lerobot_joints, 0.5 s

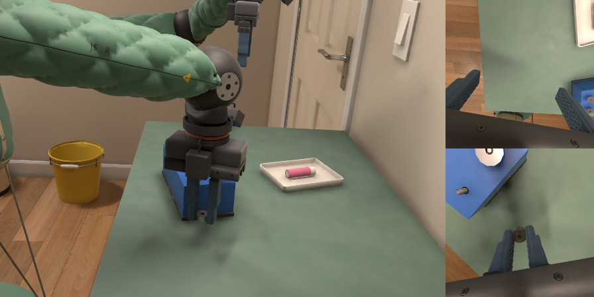R joints -45 128 43 108 112 -74 -39, 733 -353 51, 0 0 -100, 99 -15 0, 18. L joints 94 32 -66 99 -83 115 -111, 751 95 208, 0 0 -100, 0 -100 0, 110. Torso joints 455. Camera 811 -984 416, -8 92 -38, 99 11 7
{"right_j1.pos": -45.2, "right_j2.pos": 128.0, "right_j3.pos": 43.5, "right_j4.pos": 108.2, "right_j5.pos": 112.3, "right_j6.pos": -74.3, "right_j7.pos": -38.9, "right_grip.pos": 17, "left_j1.pos": 94.1, "left_j2.pos": 32.2, "left_j3.pos": -65.7, "left_j4.pos": 98.5, "left_j5.pos": -82.5, "left_j6.pos": 115.4, "left_j7.pos": -111.3, "left_grip.pos": 100, "t1.pos": 454.8}

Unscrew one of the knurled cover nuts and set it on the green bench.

{"right_j1.pos": -45.6, "right_j2.pos": 128.9, "right_j3.pos": 41.0, "right_j4.pos": 108.7, "right_j5.pos": 111.9, "right_j6.pos": -71.2, "right_j7.pos": -17.2, "right_grip.pos": 9, "left_j1.pos": 94.0, "left_j2.pos": 32.2, "left_j3.pos": -65.8, "left_j4.pos": 98.6, "left_j5.pos": -82.6, "left_j6.pos": 115.3, "left_j7.pos": -111.3, "left_grip.pos": 100, "t1.pos": 456.7}
